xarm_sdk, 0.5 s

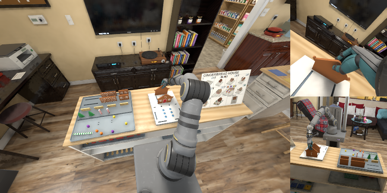R 606 -114 956, 7 25 -97, 100 -4 7, 2, tips 13 30 104, 20 44 105, 5 45 105. Base. Camera 16 145 1554, 64 -11 -76, -17 -98 0
arm.set_servo_cartesian([606.2, -114.1, 956.4, 176.1, -14.7, 88.4])
arm.set_gripper_position(23)
arm.move_thumb(12.5, 29.9, 104.0)
arm.move_index(19.9, 44.3, 105.5)
arm.move_middle(4.6, 45.1, 104.7)
base.move(0.0, 0.0, 0.0)

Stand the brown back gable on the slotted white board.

arm.set_servo_cartesian([604.2, -113.1, 953.6, 175.0, -14.1, 88.7])
arm.set_gripper_position(39)
arm.move_thumb(12.4, 28.7, 104.1)
arm.move_index(20.1, 45.4, 105.7)
arm.move_middle(4.8, 45.9, 104.7)
